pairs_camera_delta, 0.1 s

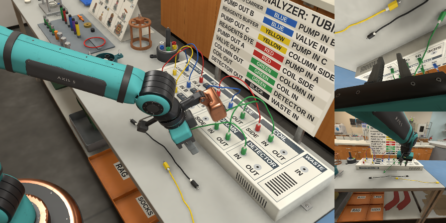R 68 92 892, 42 60 68, -24 -65 72, 30. Camera 769, 0 -76 -65

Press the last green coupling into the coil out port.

position x=-16 y=-11 z=+13 rotation rx=-1.5 ry=+3.2 rz=+9.4
